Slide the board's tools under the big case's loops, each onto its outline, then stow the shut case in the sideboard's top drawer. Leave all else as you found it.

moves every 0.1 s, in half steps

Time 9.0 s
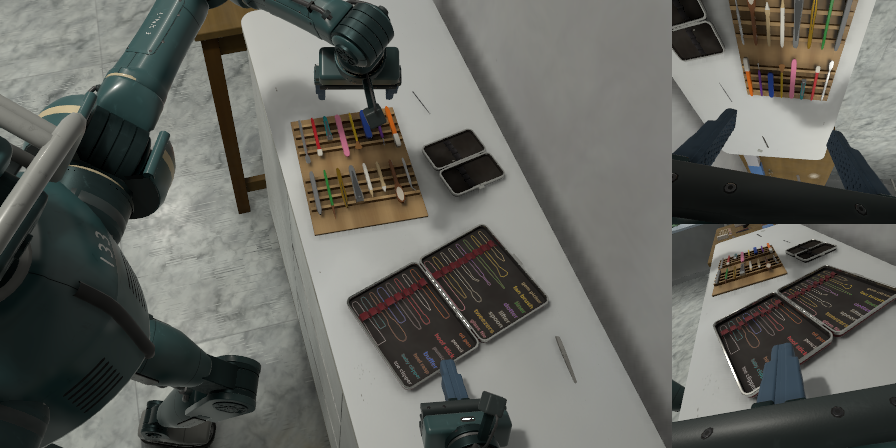C558 R540724332493541591600500507000e476693252 L507687431499591541400500498090e451649455

L468568531477490498460
L459586538469488497460
L456594544466486497460e408594520
L458594544467486498460e405568510
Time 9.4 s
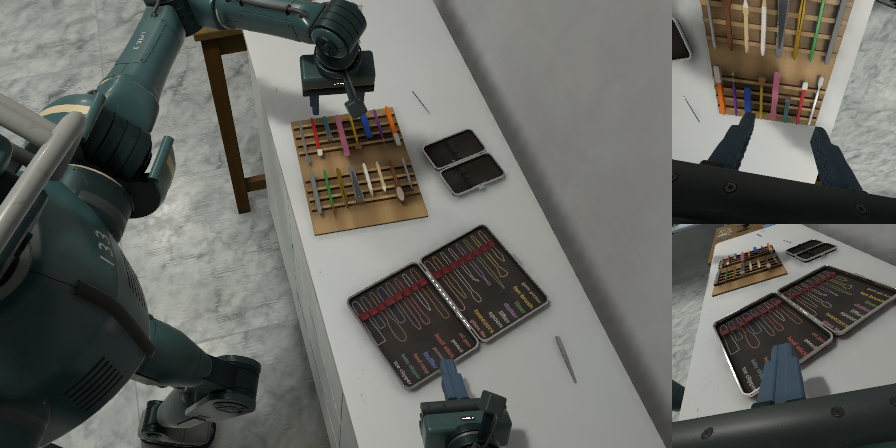C558 R540723332493541591600500507000e476692252 L499705438499598520400501490054e436668460

L455594547470484498460e404548503
L457590543471486496463
L470572530477490498500
L483550517486494499500
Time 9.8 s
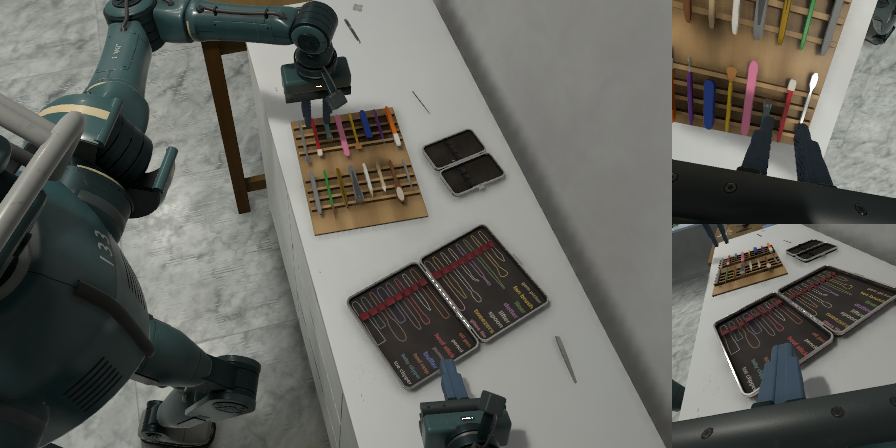C558 R540724332493541591600500507000e476692252 L492721445500600503402500482023e419677459

L494526508
L497510503
hold
hold
